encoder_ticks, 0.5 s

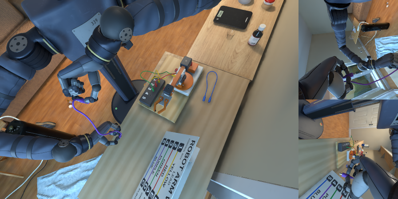R joints 80 71 -99 115 -52 43 47, 444 -177 211, 56 44 -70, -69 72 -10, 0, tips 17 34 107, 21 55 109, 6 44 67, -10 41 60, -21 41 54. L joints 100 20 -73 108 -73 43 112, 407 -161 507, 53 -63 -58, 77 64 0, 0, tips 17 -35 106, 19 -55 108, 6 -45 63, -10 -43 56, -22 -42 51. Torso joints 801. Base. Camera 671 -63 869, -39 12 -91, 61 78 -16
2956,2855,919,3361,1457,2537,2582,0,17,34,107,21,55,109,6,44,67,-10,41,60,-21,41,54,3188,2274,1212,3279,1215,2539,3319,0,17,-35,106,19,-55,108,6,-45,63,-10,-43,56,-22,-42,51,801,0,0,2048

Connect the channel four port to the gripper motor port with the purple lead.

2956,2855,919,3361,1457,2537,2581,14,18,26,107,17,68,108,6,44,75,-10,40,66,-22,40,58,3188,2274,1212,3279,1215,2539,3319,0,20,-50,98,22,-40,98,6,-45,63,-10,-43,56,-21,-42,51,801,0,0,2048
